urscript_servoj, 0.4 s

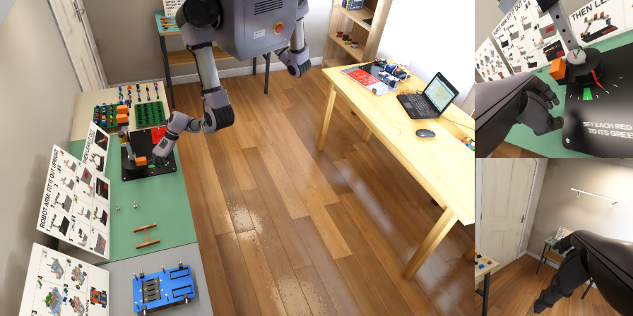R joints -8 14 136 10 -64 29, 473 -277 1247, 43 27 -86, 90 -22 38, 96, tips 15 -12 123, 26 105 124, 5 106 125, -16 106 122, -40 102 103. L joints -36 4 93 -36 -70 119, 127 405 887, 1 1 -100, 18 -98 -1, 24, tips 15 -28 124, 22 -66 126, 5 -66 125, -11 -40 66, -27 -38 59. Torso joints 795. Base. Camera -959 763 1947, 59 -43 -69, -59 -81 0
servoj([-0.1384, 0.2513, 2.3730, 0.1799, -1.1192, 0.5084]) # right
rq_move(0) # right
set_thumb([0.015, -0.012, 0.123]) # right
set_index([0.026, 0.105, 0.124]) # right
set_middle([0.005, 0.106, 0.125]) # right
set_ring([-0.016, 0.106, 0.122]) # right
set_little([-0.040, 0.102, 0.103]) # right
servoj([-0.6245, 0.0742, 1.6187, -0.6227, -1.2142, 2.0807]) # left
rq_move(192) # left
set_thumb([0.015, -0.028, 0.124]) # left
set_index([0.022, -0.066, 0.126]) # left
set_middle([0.005, -0.066, 0.125]) # left
set_ring([-0.011, -0.040, 0.066]) # left
set_little([-0.027, -0.038, 0.059]) # left
set_torso([0.795])
set_base([0.000, 0.000, 0.0000])

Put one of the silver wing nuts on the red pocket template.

servoj([-0.1383, 0.2503, 2.3729, 0.1780, -1.1189, 0.5076]) # right
servoj([-0.6627, 0.2889, 1.5285, -0.4245, -1.1378, 2.1827]) # left
set_little([-0.027, -0.037, 0.059]) # left
